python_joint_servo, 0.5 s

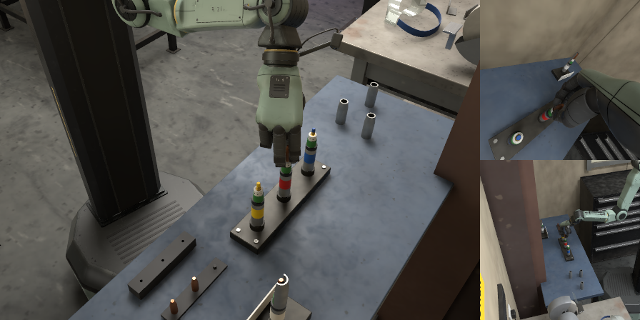R joints -21 12 95 -30 -90 63, 612 110 155, 1 7 -100, 70 -71 -4, 12, tips 20 42 148, 31 70 149, 8 75 149, -13 51 69. Torso joints 844. Base. Camera 1077 -350 767, -57 42 -70, 60 80 0
arm.servo_j([-0.370, 0.216, 1.665, -0.523, -1.567, 1.096])
arm.gripper.move(0.012)
arm.move_thumb(0.020, 0.042, 0.148)
arm.move_index(0.031, 0.070, 0.149)
arm.move_middle(0.008, 0.075, 0.149)
arm.move_ring(-0.013, 0.051, 0.069)
torso.move(0.844)
base.move(0.000, 0.000, 0.000)

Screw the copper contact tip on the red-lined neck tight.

arm.servo_j([-0.206, 0.097, 1.797, -0.139, -1.258, 0.339])
arm.gripper.move(0.015)
arm.move_thumb(0.019, 0.040, 0.148)
arm.move_index(0.031, 0.073, 0.150)
arm.move_middle(0.008, 0.074, 0.150)
arm.move_ring(-0.013, 0.049, 0.080)
